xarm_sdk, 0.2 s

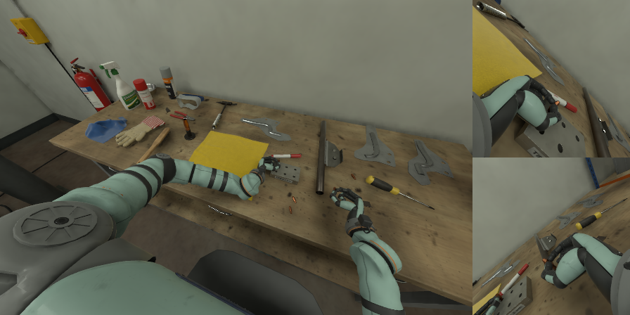R 454 -163 239, 63 75 -20, 75 -65 -11, 0, tips 14 30 91, 16 45 92, 6 36 60. L 553 31 189, 59 -80 -11, -78 -59 21, 0, tips 15 -30 91, 16 -45 92, 6 -37 59. Base. Head 22 46. Camera 90 31 708, 61 26 -75, 37 -93 -2
right.set_servo_cartesian([454.1, -163.5, 239.2, -151.7, -76.9, 21.3])
right.set_gripper_position(0)
right.move_thumb(14.4, 30.0, 90.5)
right.move_index(15.7, 45.3, 91.5)
right.move_middle(5.6, 36.3, 60.4)
left.set_servo_cartesian([552.9, 31.0, 189.0, 117.6, -76.5, 9.1])
left.set_gripper_position(0)
left.move_thumb(14.6, -30.0, 90.9)
left.move_index(16.0, -44.7, 91.7)
left.move_middle(5.7, -36.9, 59.1)
base.move(0.0, 0.0, 0.0)
head.move(21.9, 46.0)

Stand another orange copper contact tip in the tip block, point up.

right.set_servo_cartesian([454.8, -163.8, 239.0, -151.5, -76.9, 21.1])
right.move_thumb(14.3, 30.8, 90.3)
right.move_index(15.7, 44.3, 91.1)
right.move_middle(5.5, 36.4, 60.3)
left.set_servo_cartesian([552.1, 29.1, 184.4, 115.4, -76.2, 11.3])
left.move_thumb(14.8, -31.8, 89.8)
left.move_index(16.1, -43.9, 91.3)
left.move_middle(5.5, -37.0, 60.2)
base.move(0.0, -0.2, 0.0)
